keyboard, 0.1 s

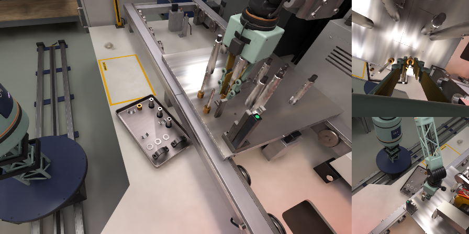R 225 432 468, 0 100 0, 58 0 -82, 25. Base. Camera 727, 7 79 61, 100 -9 0

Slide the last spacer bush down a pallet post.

> f10 x6
